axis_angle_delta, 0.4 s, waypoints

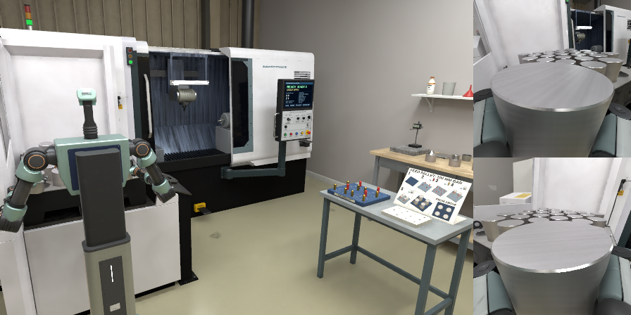R 623 -250 305, 88 45 11, 43 -89 17, 77, tips 0 -50 144, 12 44 146, -12 44 146. L 627 248 305, 87 -49 11, -47 -87 -18, 77, tips 0 50 145, 12 -44 146, -12 -44 145. Base. Camera -1604 226 926, 81 -52 -25, -54 -84 2

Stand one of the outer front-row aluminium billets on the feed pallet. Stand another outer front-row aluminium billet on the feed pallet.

right position: -7.0 -3.5 -2.1; rotation: -0.95 0.00 0.30 14.1; gripper: 6.2; thumb: 0.0 3.7 -0.5; index: 0.0 -2.5 -0.2; middle: 0.0 -2.5 -0.2
left position: -7.3 3.5 -2.1; rotation: 0.99 -0.05 -0.15 13.5; gripper: 6.2; thumb: 0.0 -3.7 -0.5; index: 0.0 2.5 -0.2; middle: 0.0 2.4 -0.2
base: 0.0 0.0 0.0
